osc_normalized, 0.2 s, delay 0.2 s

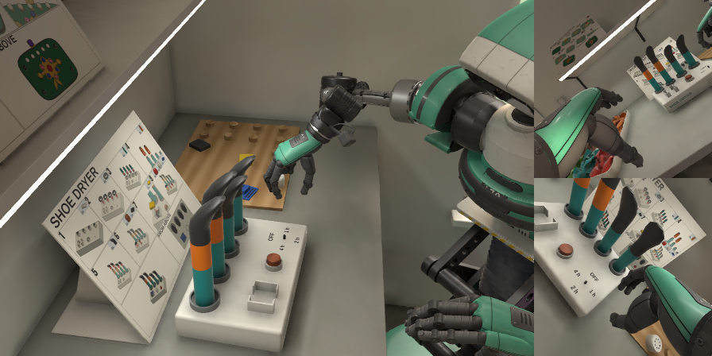R 476 -267 131, 1 0 -100, 93 -36 1, 43, tips 15 18 125, 23 76 125, 6 76 125, -10 41 65, -22 39 59. L 553 245 201, 41 -46 -79, -52 59 -62, 96, tips 15 12 123, 21 -106 124, 4 -106 125, -13 -107 122, -28 -104 102. Base. Camera 1035 565 806, -43 -72 -54, -86 51 1

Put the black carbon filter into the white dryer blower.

[-0.072, -0.238, -0.004, -0.012, 0.003, 0.064, -0.05, 0.000, -0.014, 0.000, 0.000, 0.012, 0.000, 0.000, 0.015, 0.000, 0.000, 0.000, 0.000, 0.000, 0.000, 0.000, 0.000, 0.000, 0.000, 0.000, 0.000, 0.000, -1.00, 0.000, 0.000, 0.000, 0.000, 0.000, 0.000, 0.000, 0.000, 0.000, 0.000, 0.000, 0.000, 0.000, 0.000, 0.000, 0.000, 0.000, 0.000]
